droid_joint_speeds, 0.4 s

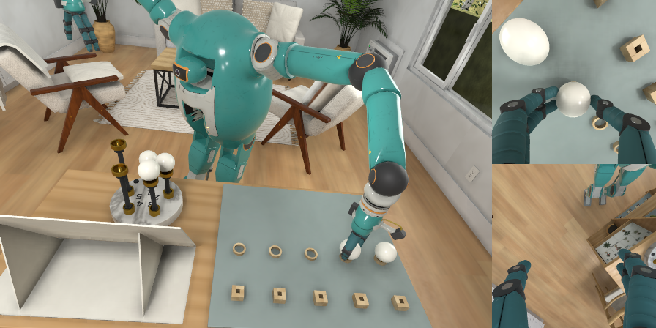R joints -20 134 45 106 131 -87 -54, 353 -305 325, 0 0 -100, 0 100 0, 126, tips 0 -75 146, 12 74 147, -12 74 147. L joints 43 104 -73 68 -59 63 -34, 284 716 53, 1 0 -100, 100 -6 1, 44, tips 0 31 145, 12 -30 146, -12 -31 146. Torso joints 486. Base. Camera 833 721 646, -66 -43 -62, -60 79 10

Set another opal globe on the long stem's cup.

[0.00, 0.00, 0.00, 0.00, 0.00, 0.00, 0.00, 0.00, 0.000, 0.000, 0.000, 0.000, 0.000, 0.000, 0.000, 0.000, 0.000, 0.08, 0.10, 0.07, 0.08, -0.06, 0.15, 0.17, 0.76, 0.000, -0.003, 0.000, 0.000, 0.003, -0.001, 0.000, 0.000, 0.000, 0.000, 0.000, 0.000, 0.000]
